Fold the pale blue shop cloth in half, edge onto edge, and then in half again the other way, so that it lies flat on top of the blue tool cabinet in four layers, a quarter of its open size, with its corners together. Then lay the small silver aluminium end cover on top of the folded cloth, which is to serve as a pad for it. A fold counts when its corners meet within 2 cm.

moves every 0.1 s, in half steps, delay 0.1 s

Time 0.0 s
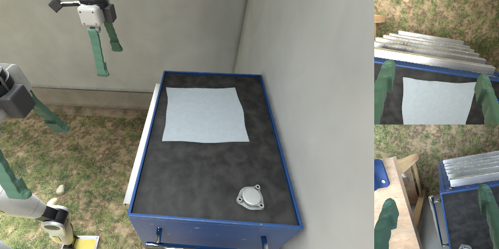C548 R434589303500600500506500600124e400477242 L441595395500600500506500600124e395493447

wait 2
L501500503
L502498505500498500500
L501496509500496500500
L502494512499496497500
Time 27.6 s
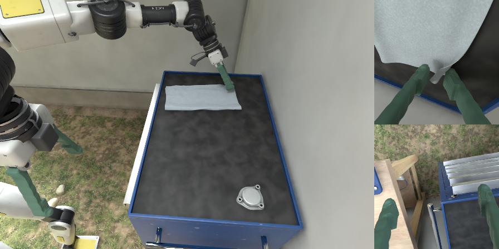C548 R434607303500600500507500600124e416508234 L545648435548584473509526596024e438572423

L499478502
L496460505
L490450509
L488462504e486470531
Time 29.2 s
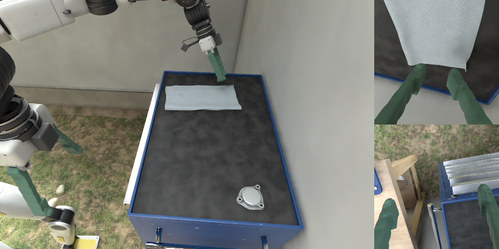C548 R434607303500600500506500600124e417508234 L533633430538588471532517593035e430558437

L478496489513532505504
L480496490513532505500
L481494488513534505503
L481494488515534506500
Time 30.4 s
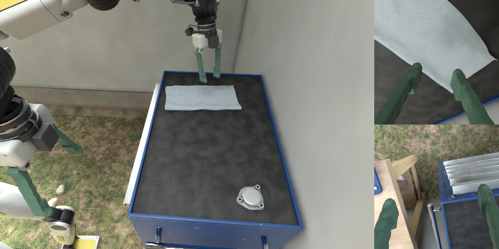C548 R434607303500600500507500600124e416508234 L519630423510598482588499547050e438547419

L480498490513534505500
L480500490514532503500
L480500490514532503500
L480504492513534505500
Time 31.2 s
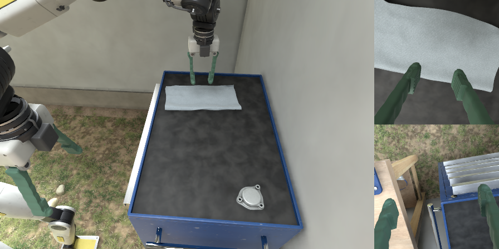C548 R434607303500600500506500600124e416508234 L512631420500600499600500500050e438541412

hold
L499500502
hold
L503506499
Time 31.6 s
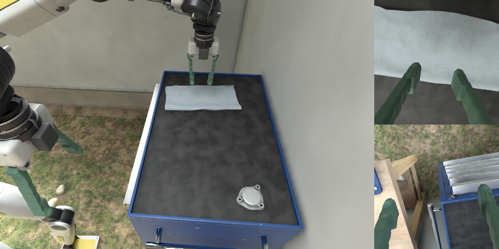C548 R434607303500600500507500600124e416508234 L512632420499600500600501499050e439541412

L509534493e511530494
L516566487e516556483
L517580485e516562483
L515572484e510550487
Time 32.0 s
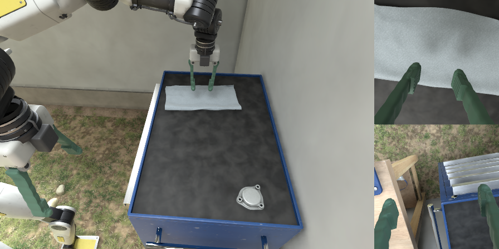C548 R434607303500600500507500600124e416509234 L514641418499600500600501499050e442551409

L504558484e506538491
L506524479e502518494
L498514467e501514492
L501500455e500500489
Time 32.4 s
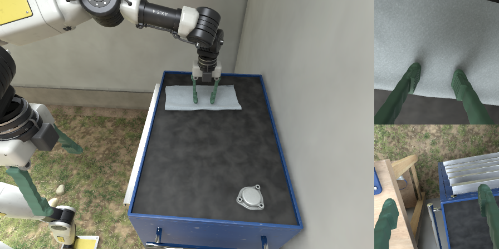C548 R434608303500600500507500600124e416509234 L515652413499600500600501499050e443557406

L501500449e500496485
L499504448e500498483
L499500448e500494483
L500496451e501496481
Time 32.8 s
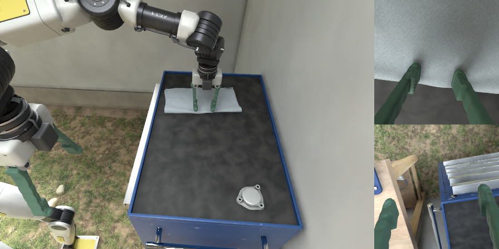C548 R434607303500600500507500600124e416508234 L515652401499600500600501499050e444556403

L501482464e500490483
L499468480e497480490
L499446508e491462507
L491440538500500500500e487460523
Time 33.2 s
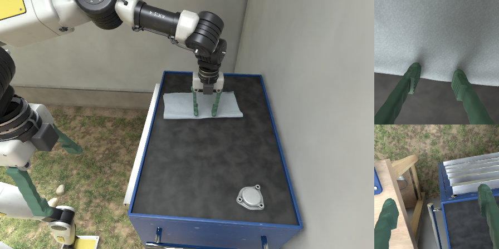C548 R434608303500600500506500600124e416509234 L515645397499600500600501499050e443551401

L490444563
L489462577
L484482584
L490482580
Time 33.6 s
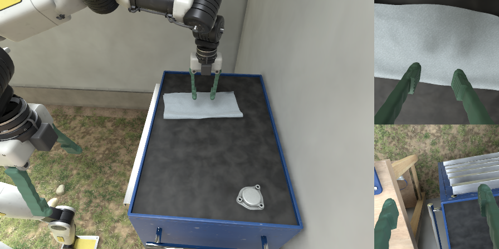C548 R434608303500600500507500600124e417508234 L513636410500600500600500499050e440545410

L493490549
hold
hold
hold
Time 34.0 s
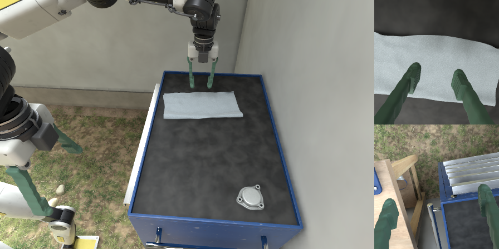C548 R434607303500600500506500600124e416508234 L512634419500600500600500499050e439545413

L500528478500498500500
L497556458500496500500
L497570458500494500500
L500568468500494500500
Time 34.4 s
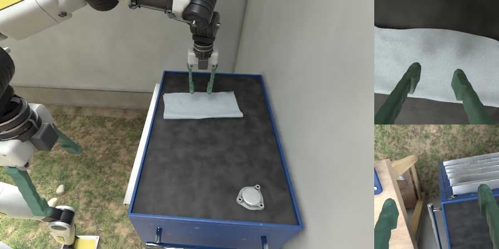C548 R434607303500600500506500600124e416508234 L511642413499600500600501501050e440550413

R500500500 L500554483
L500532494
L500516500
L499510502
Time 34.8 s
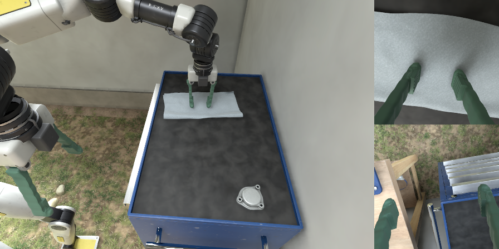C548 R434607303500600500507500600124e416508234 L512652410499600500600501503050e441554413

hold
L499508502
L499508502500500500490
L499508502500500500490
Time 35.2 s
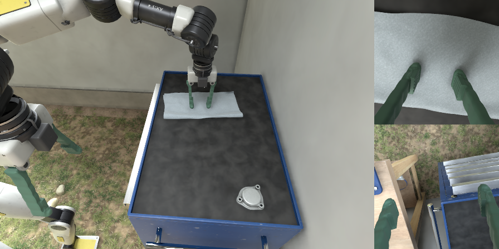C548 R434607303500600500507500600124e417508234 L512652410500600500600500503050e441554414

L499508502499500502490
hold
L500508500500500500490
L498508499500500500490
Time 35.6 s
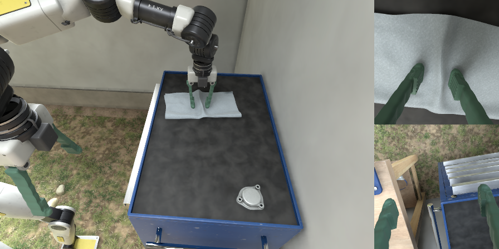C548 R434607303500600500507500600124e417508234 L512652410500600500600500503040e441554413

L498508499499500502490
L499508502499500502490
L499506502500500500490
L499506502500500500490
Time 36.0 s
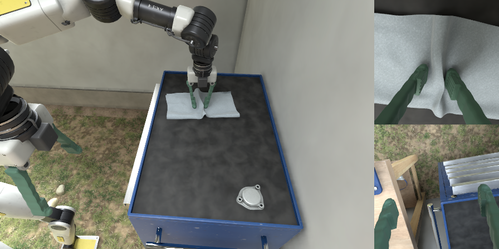C548 R434607303500600500506500600124e417508234 L512653410500600500600500503020e441555414

L499506502500502500490
L500504500500502500493
L500504500500500500495
hold
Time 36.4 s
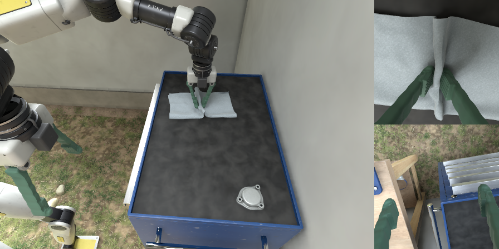C548 R434607303500600500507500600124e417508234 L511653410500600500600500503004e441555414

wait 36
L501500503
L501488503
L502470501
L506448500500500496500
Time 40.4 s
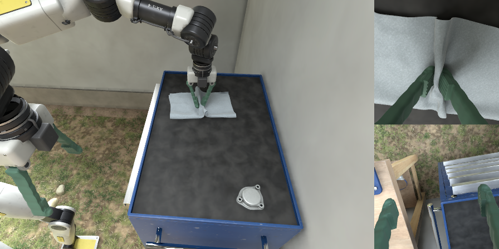C548 R434607303500600500507500600124e416508234 L512650410500600500600500503004e440553414

L508438501502500490500e481450525
L506458500501500492500
L500486500
L502502501
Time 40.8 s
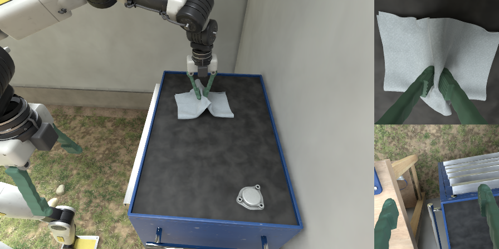C548 R434607303500600500507500600124e417508234 L513641410505600500600495503004e438546417

hold
hold
hold
L498498499
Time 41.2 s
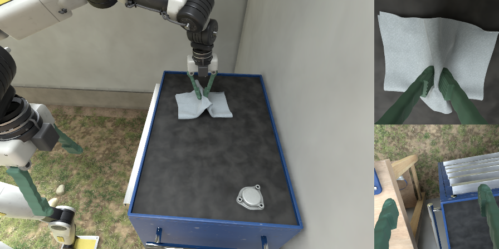C548 R434607303500600500506500600124e417508234 L513641410505600500600495503004e438546417

hold
hold
hold
hold
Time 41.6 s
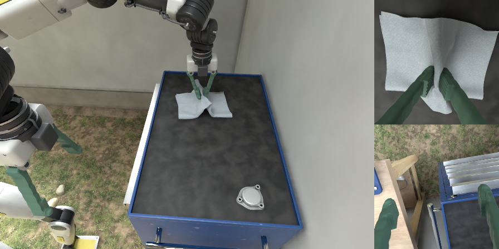C548 R434607303500600500507500600124e417508234 L513641410505600500600495503004e438546417

hold
hold
hold
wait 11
L502496501501500498500
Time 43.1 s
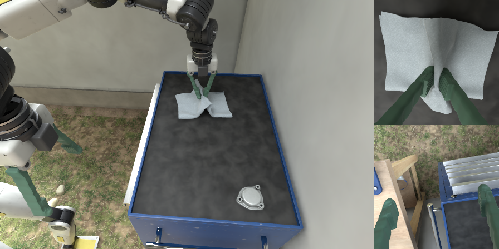C548 R434607303500600500507500600124e417508234 L513641410505600500600495503004e438546417

L510470502501500487500
L521444502500500474500
L530432501500500468500
L536432501500500468500
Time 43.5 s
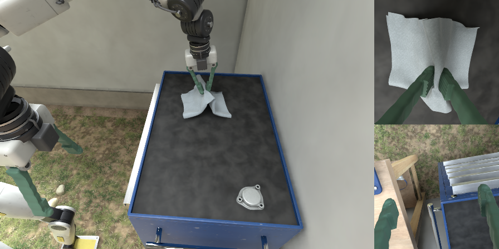C548 R434607303500600500507500600124e417508234 L517631410521598501598479503004e432540428

L545438501499500470500
L550444498501500470500
L551452501500500472500
L542466502500500474500e483492521
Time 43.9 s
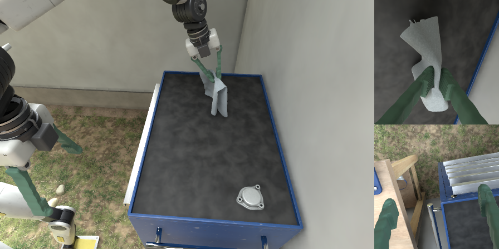C548 R434608303500600500506500600124e417508234 L529617411544590501590456503004e427537434

L508498501501500475500
L470528501501500475500
L444544499500500474500e445548590
L436542498500502472500e438560590
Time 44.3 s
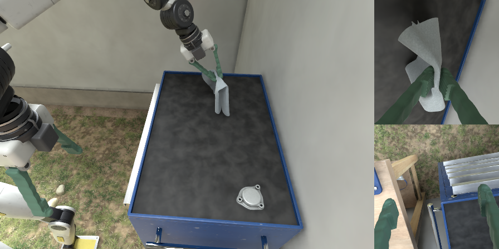C548 R434607303500600500507500600124e417508234 L522623410561579502579439502004e418541448

L434540499500502474500e442550574
L432542499499500480500
L432542497498500488500
L431548496
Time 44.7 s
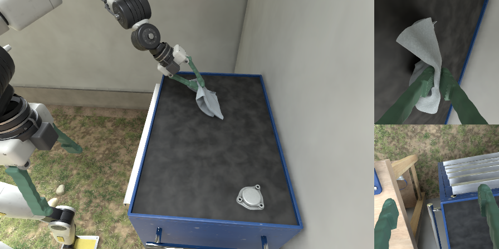C548 R434607303500600500506500600124e417508234 L508631410570571502571430502004e407551461

L434548497
L436552498e474524522
L438554499e477522521
L441554498
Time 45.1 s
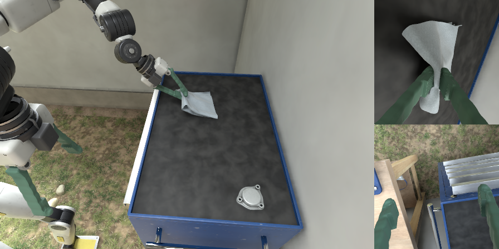C548 R434608303500600500507500600124e417508234 L492644409570571502571430503004e400557467

L451544498
L466530499502500501508e485530511
L485514500
L496498500500500500516
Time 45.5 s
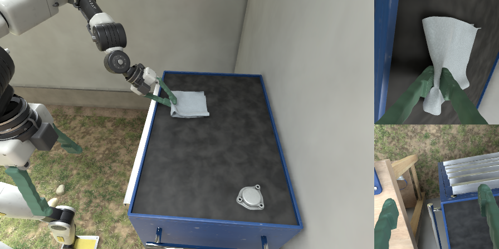C548 R434607303500600500506500600124e416508234 L486649409570571503571430502016e397562469

L494486500
L486476499
L477464499
L473458498499502502494
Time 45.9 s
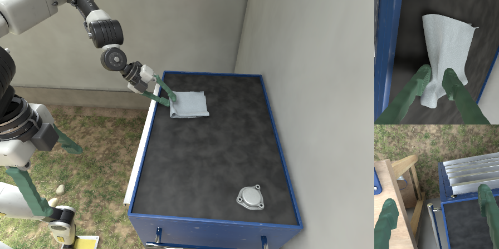C548 R434607303500600500506500600124e417508234 L483644409571571502571429502020e394561470

L490472487499500513500
L512488477500500526489
L525502469500500532500e573454447
L526512467500498532500e573456441
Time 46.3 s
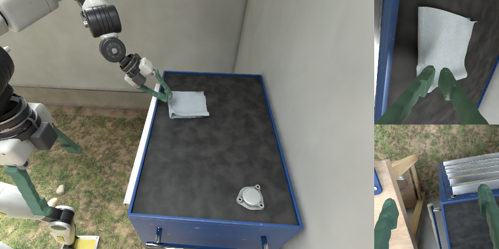C548 R434608303500600500506500600124e417508234 L484641404556583501583444502007e403553464

L522516468501498530500
L518518471500500528500
L509530482500500517500
L504536495500500506503
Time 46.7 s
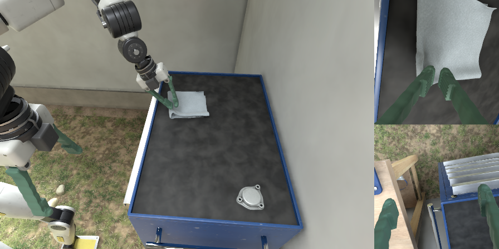C548 R434608303500600500507500600124e417508234 L487646399542591501591458503007e415550454

L500534500500500500503
L500528500500500500503
L500514500500500500503
L500504500500500500497
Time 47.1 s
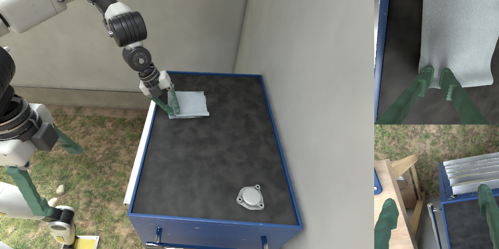C548 R434607303500600500507500600124e417508234 L487651399541591501591459503008e416553453

hold
hold
hold
hold
L503478503500500504507
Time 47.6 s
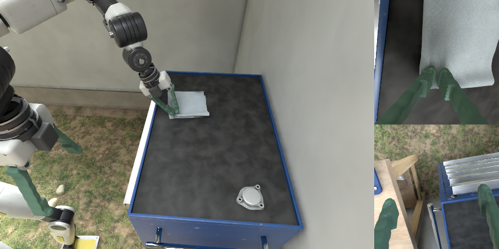C548 R434607303500600500506500600124e417508234 L487651399541591501591459503005e416553453

L508458507500500511516
L517448516500500517500e507462483
L528446526499500519516
L539452537499500519500
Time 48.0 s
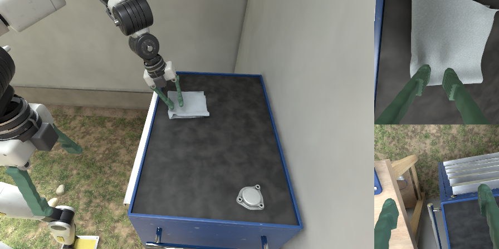C548 R434607303500600500507500600124e417508234 L492639403529596501596471503029e417546450

L545462539501500520500
L543472539500500517500
L538478535500500515500
L522488522
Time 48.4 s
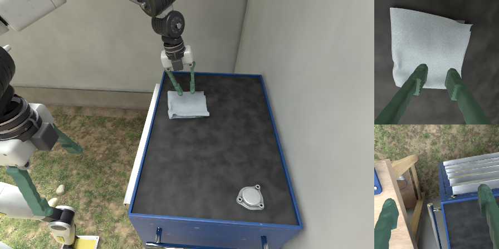C548 R434607303500600500507500600124e417508234 L500634411518598500598482502029e423542442

hold
L500500500
hold
L506504502
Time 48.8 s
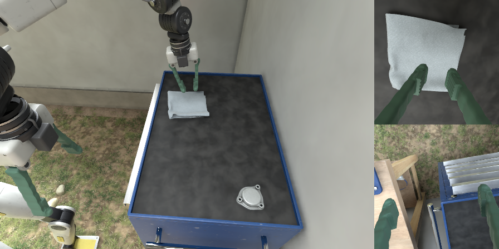C548 R434607303500600500507500600124e417508234 L501633412517599500599483502029e424542441

L534516507499500502500
L560528511
L571536511501500503500
L569540510501500503500
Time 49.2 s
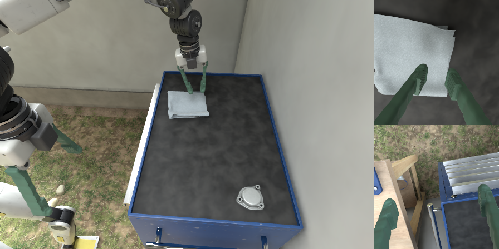C548 R434607303500600500506500600124e417508234 L514639414514599500599486502029e432546431

L556550510
L544558509502500501500
L524548505
L508532501
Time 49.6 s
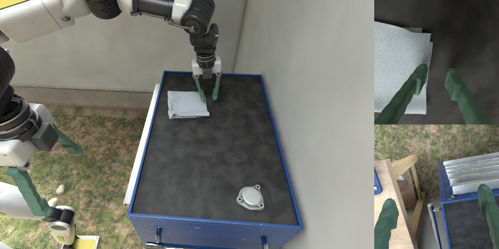C548 R434607303500600500506500600124e417508234 L521649415513599500599487502029e440556417

L501518503
L499512502
L499506502500498500500
hold
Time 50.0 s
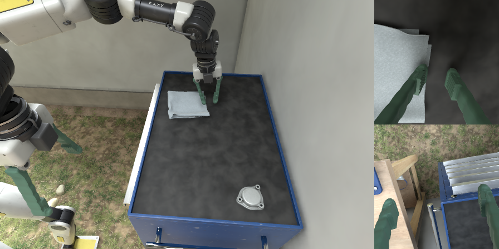C548 R434607303500600500507500600124e417508234 L521652415513599501599487503029e440557417

L499506508500496500500
L495506513500492500500
L493506517500492500500
L494506515500492500500
